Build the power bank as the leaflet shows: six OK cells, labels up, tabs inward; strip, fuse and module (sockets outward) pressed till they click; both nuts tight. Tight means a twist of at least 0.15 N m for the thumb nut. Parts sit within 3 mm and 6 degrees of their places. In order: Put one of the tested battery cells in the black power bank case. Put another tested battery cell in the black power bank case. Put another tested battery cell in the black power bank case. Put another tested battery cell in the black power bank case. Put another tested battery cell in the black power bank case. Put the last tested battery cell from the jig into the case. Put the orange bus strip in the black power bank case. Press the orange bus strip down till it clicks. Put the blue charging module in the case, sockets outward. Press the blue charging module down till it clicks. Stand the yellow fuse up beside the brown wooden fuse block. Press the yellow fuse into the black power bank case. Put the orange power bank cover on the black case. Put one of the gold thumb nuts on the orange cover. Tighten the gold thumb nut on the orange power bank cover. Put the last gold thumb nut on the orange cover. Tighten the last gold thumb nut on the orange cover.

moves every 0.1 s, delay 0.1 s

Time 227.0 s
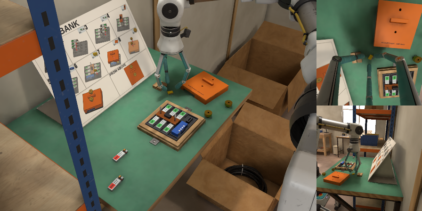C541 R511676476501600500528499404034t500476699i521512699m480511699e599590473

R501503500
hold
hold
hold
Rt500503500i498499500m502499500
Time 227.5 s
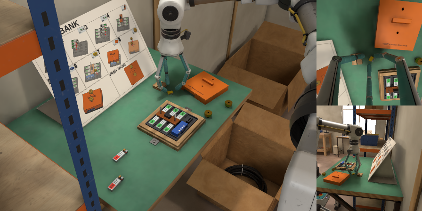C541 R511677476500600500528500404034t500477699i521512699m480511699e599590473

R500499499t500502500
R500501499t500506498i492495498m508496498
R500503499t500502500i497499500m502499500
R500504499t500503499i497498499m503498499
R500505499t500499501i502501501m498501501
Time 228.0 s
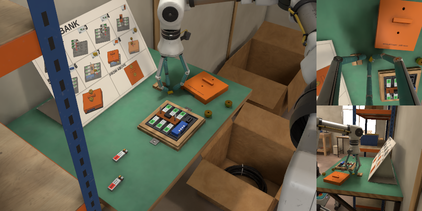C541 R511678476500600500528500404023t500481699i515509699m485509698e599591473

R500505499m498501501
R500505499
R500503499
R500502499
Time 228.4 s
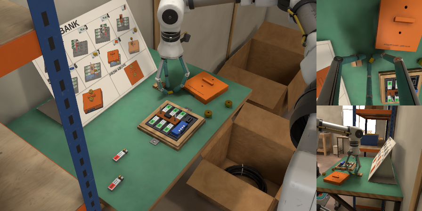C541 R511680477500600500528500404026t500481699i516509699m484509699e598591473

hold
hold
Rt500502500i498499500m502499500
R500500499t500504500i496498500m504498500
Rt500504500
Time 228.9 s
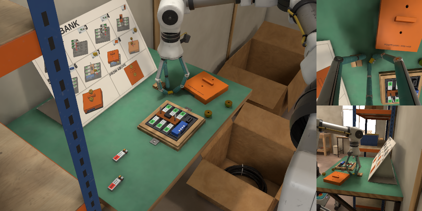C541 R510680477500600500528500404024t500482699i516509699m484509699e598592474

Rt500504500i496498500m504498500
Rt500502499i497498499m503498499
Rt500505498i492495497m508495497
Rm509495497
Rt500504499i491496497m509495497
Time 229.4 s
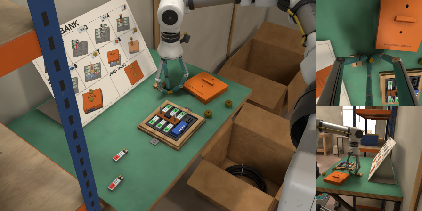C541 R510681477500600500528500404017t500488698i514506699m486508699e598592474

hold
hold
Ri492499498
hold
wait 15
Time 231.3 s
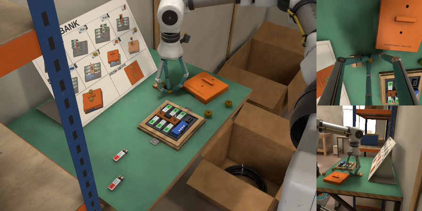C541 R510681477500600500528500404012t500491697i513504698m486505698e598592474

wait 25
R500500498
Re500498500
hold
hold
hold
R500500499
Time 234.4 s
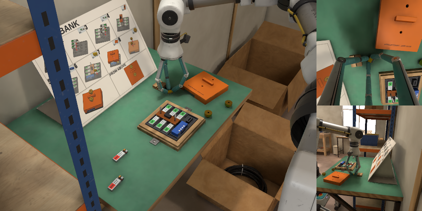C541 R510681477500600500528500404012t500491697i513504698m486505698e598591473

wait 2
R500500500498500500500
R500501501495500499500
R500501501493500498500
R499501501493500498500
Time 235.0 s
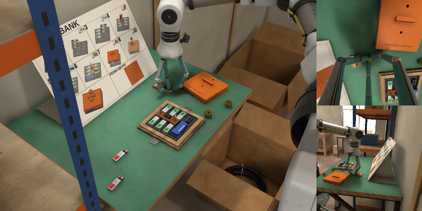C541 R510681477501600497528497404012t500491697i513504698m486505698e598591473

R499502501493500498500
R499502502493500498500
R500502502492500498500
R499503502493500498500
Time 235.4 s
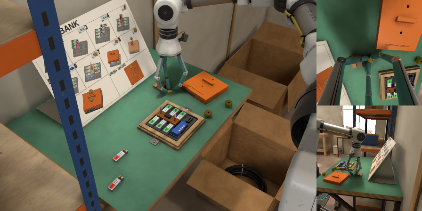C541 R510681477503599489528489405012t500492697i513504698m487505698e595592474

R500503501495500499500
R500503500497500499500
hold
hold
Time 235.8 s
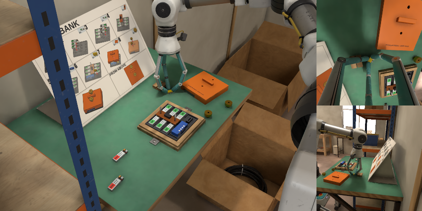C541 R510681477505599483527483405011t500492697i513504698m487505698e594593474

hold
R501502498
R501501498
R501499498
R501497498
R501494498
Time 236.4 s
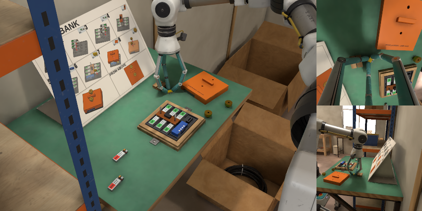C541 R510681477505598483527482405011t500492697i513504698m487505698e593593474

R501491498
R500489498
R500490498
R500492498
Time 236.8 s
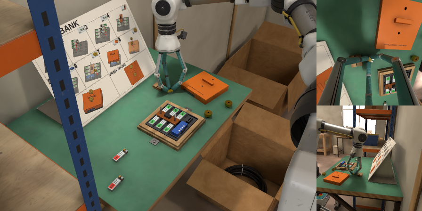C541 R510679477505598483527482405010t500492697i512504698m488504698e594593474

R500494499
hold
hold
hold
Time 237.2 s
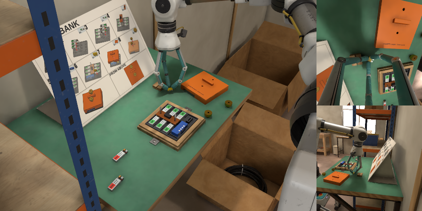C541 R510677477505598483527482405010t500492697i512504698m488504698e594592474

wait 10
R501498498
Re501504501
R501497498e502507501
Re501514503
Re502517503
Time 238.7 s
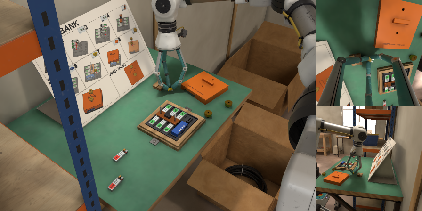C541 R510677477505598483527482405010t500492697i512504698m488504698e594593474

Re502520504
Re502521504
R500498499e502522504
Re501522504
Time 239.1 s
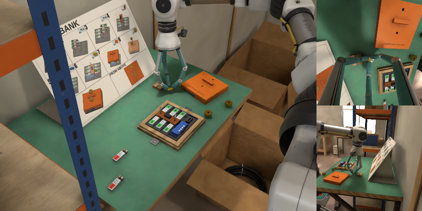C541 R510677477505598483527482405010t500492697i512504698m488504698e595598475

R500499499e500520504
Re499517504
R500500499
hold
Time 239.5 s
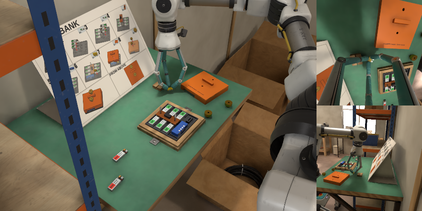C541 R510677477505598483527483405010t500492697i512504698m488504698e596604476

R500499498
hold
hold
hold
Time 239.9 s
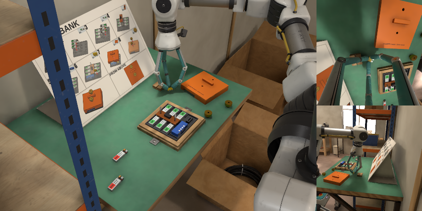C541 R510677477505598483527482405010t500492697i512504698m488504698e596605476

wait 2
R500497499
R500495499
R499492500
R499490500
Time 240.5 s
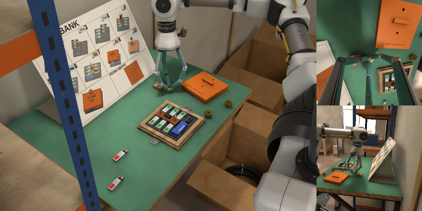C541 R510677477505598483527482405010t500492697i512504698m488504698e595605476

R498488500502499501500
R498488499504498503500
R499490498507496505500
R499493497510495507500
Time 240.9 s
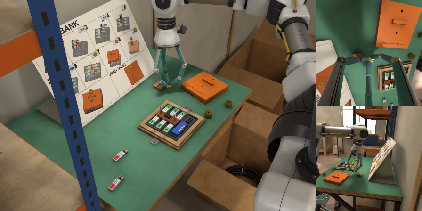C541 R509674478504599485528484405010t500492697i512504698m488504698e595604476

R500496497513493508500
R499497497514493509500
R500497497514493510500
R500498497514493510500
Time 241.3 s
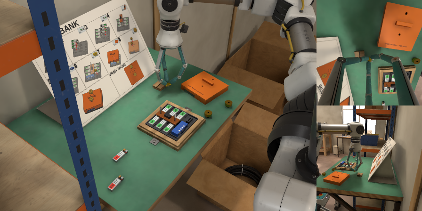C541 R509673478497600497535498406010t500492697i512504698m488504698e600604476

R500498497514492510500
R500498497514492509500
R499498497514492509500
R499499498514493509500
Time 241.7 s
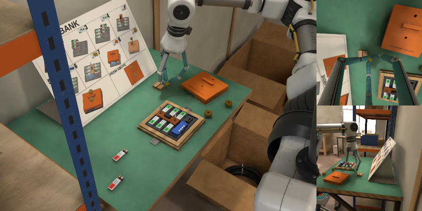C541 R508672478486598511542516411010t500492697i512504698m488504698e607606475

R499499498514493510500
R500499498514493510500
R500499498514492510500
R500499498514492509500
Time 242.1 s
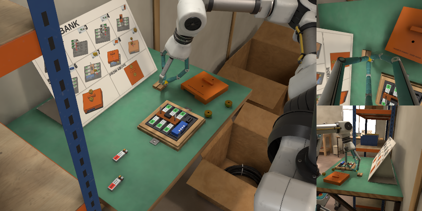C541 R507672479475594524546534418010t500492697i512504698m488504698e613609474

R500500498514492509500
R500500498514493509500
R500500498514493510500
R500499498514493510500
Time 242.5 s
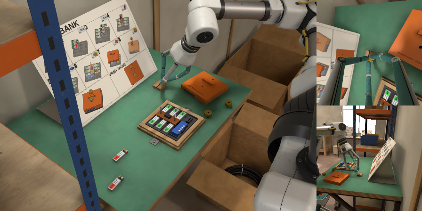C541 R506672480463586535548550428010t500492697i512504698m488504698e620613472

R500499498514492510500
R500500498514492510500
R500500499514492510500
R500500499514492510500
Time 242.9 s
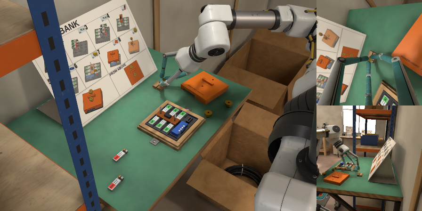C541 R505671480451575544547565441010t500492697i512504698m488504698e627618470

R500500499515493509500
R500500499515493509500
R499501499514493509500
R499501499514492510500
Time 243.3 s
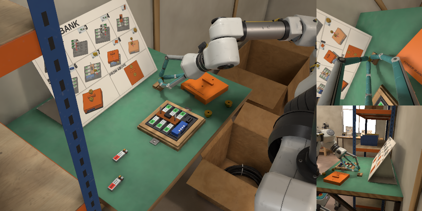C541 R504671481440562551544578456010t500492697i512504698m488504698e634623467

R500501499514492510500e528521483
R500501500514492510500
R500502500513493509500
R499504500511494507500
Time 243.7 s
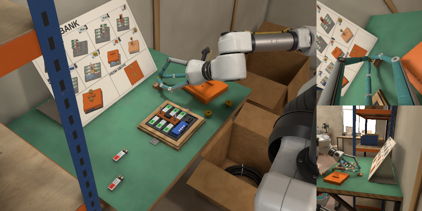C541 R503671481431549553539587470010t500492697i512504698m488504698e641629463

R499506499508496505500
R498507499
R498506499
R498504499
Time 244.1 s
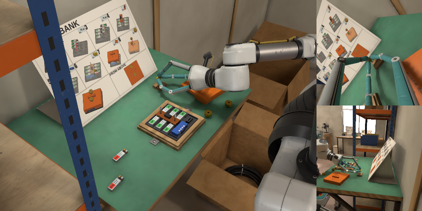C541 R503672482425538554534592483010t500492697i512504698m488504698e644632460

hold
hold
hold
hold
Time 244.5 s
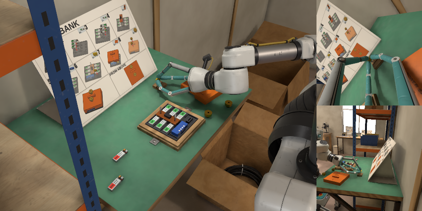C541 R502673482424537554534593484010t500492697i512504698m488504698e644631461

hold
R500500499
R500501498
R500503498
R501503498
R501503498
R501503498e503505497
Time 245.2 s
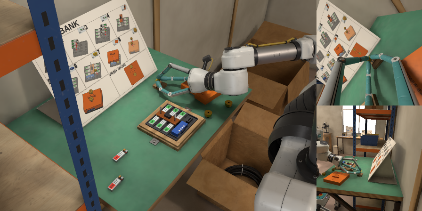C541 R502674482424537554534593484010t500492697i512504698m488504698e643631461

hold
hold
hold
hold
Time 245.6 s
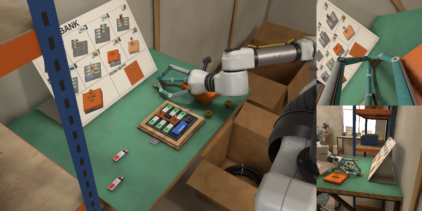C541 R502675482424537554534593484010t500492697i512504698m488504698e644632461

hold
R500499499
hold
R500500499
R499501499
R500501499
hold
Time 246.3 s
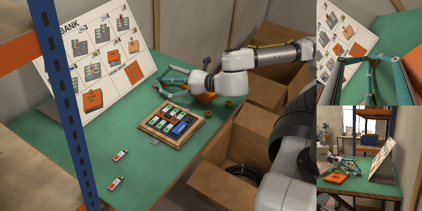C541 R502676482424537554534593484010t500492697i512504698m488504698e644632461

R501500498
hold
hold
hold
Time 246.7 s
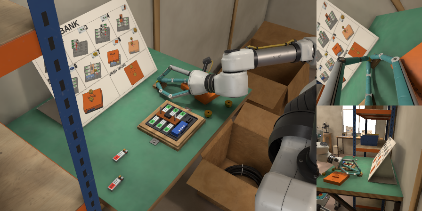C541 R502676482424537554534593484010t500492697i512504698m488504698e644632461

hold
R500499498
R501499498
hold
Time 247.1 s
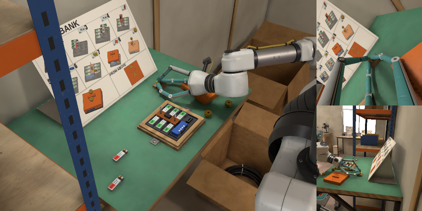C541 R502676482424537554534593484010t500492697i512504698m488504698e644632461

R502499498
hold
hold
R500499498
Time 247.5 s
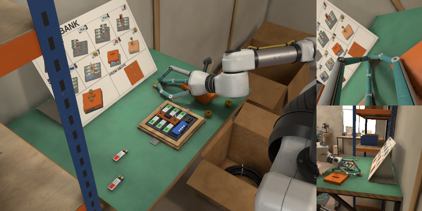C541 R503677482424537554534593484010t500492697i512504698m488504698e644632460

hold
hold
R500499498499500499500
hold
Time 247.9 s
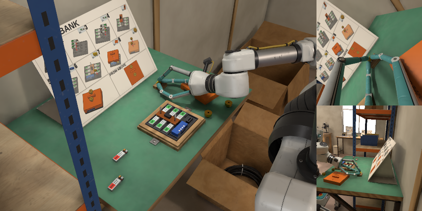C541 R503677482424537554534593484010t500492697i512504698m488504698e644632460

R500498498498500498500
R500498499498500498500
R500498499498500497500
hold
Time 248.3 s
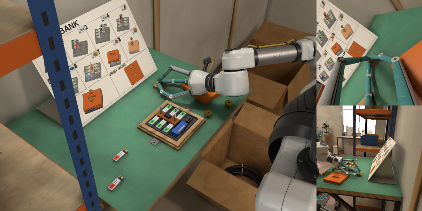C541 R503677482425539553535592482010t500492697i512504698m488504698e644632460

R500499499499500498500
hold
hold
hold
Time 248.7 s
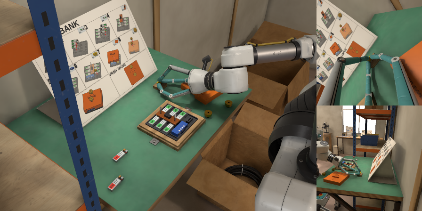C541 R503677482426542552537591481009t500492697i512503698m488503698e644631461

hold
Rt500499501i494500499m505501499
Rt500494501i499503500m501503500
Rt500489502i505506501m495506501
Rt500489501i507507501m494507501
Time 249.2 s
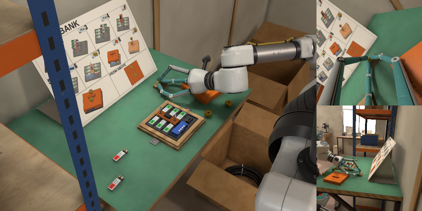C541 R503677482426542552538591481013t500487698i512505698m488505698e643631461

Ri507505501m493507502
Ri505504501m494507502
Ri503504501m495507502
Ri503504501m495507502
Rm496507502
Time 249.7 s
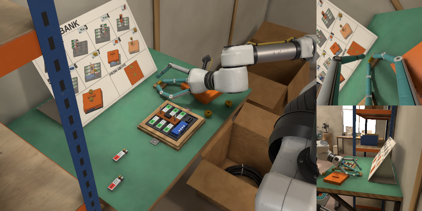C541 R503676482426542552537591481029t500478699i519510699m482508699e643631461

Rm496508502
hold
Rm496509502
Ri500504501
hold
Rm497509501
Rm497510501
R500500499
R500499498i500503500
R500496498m498510501
R500495498499500498500i500502500
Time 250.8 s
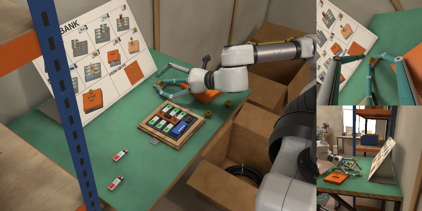C541 R503676482426541553537591481031t500478699i519511700m480510699e644631461

R500493499497501496500i499501500
R500492499494501492500i499498500m499507501
R498492500491501488500m501505501
R498493500488501485500i500498500m501502501
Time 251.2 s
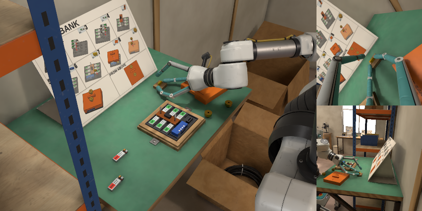C541 R503675482428546552540589478035t500478699i519513700m479516700e642630462

R497493500487501483500m502500500
R497493500486501483500m502498500
R497493500487501483500m502497499
R496493500487501483500m501495499
